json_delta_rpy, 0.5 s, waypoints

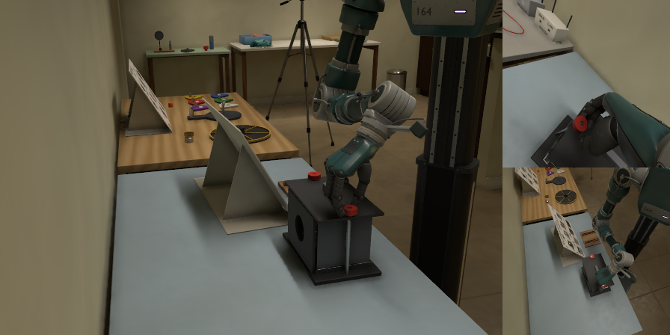R 380 -37 163, 0 -1 -100, 91 -41 1, 17, tips 11 28 123, 24 68 126, 5 53 121, -10 43 56, -22 42 51. Base. Camera 1208 411 575, -72 -61 -33, -64 77 -2

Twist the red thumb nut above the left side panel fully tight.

{"arm": {"position": {"x": 2.6, "y": 7.0, "z": -1.6}, "rotation": {"roll": 0.5, "pitch": 0.2, "yaw": 0.3}, "grip": 0.50, "thumb": {"thumb_x": 3.3, "thumb_y": -10.6, "thumb_z": 1.1}, "index": {"index_x": -0.9, "index_y": 9.6, "index_z": -0.9}, "middle": {"middle_x": 1.0, "middle_y": 27.6, "middle_z": 4.1}, "ring": {"ring_x": 0.0, "ring_y": -2.3, "ring_z": 6.3}, "little": {"little_x": 1.2, "little_y": -2.2, "little_z": 7.9}}, "base": {"forward": 0.3, "left": 0.6, "turn_left": 0.1}}
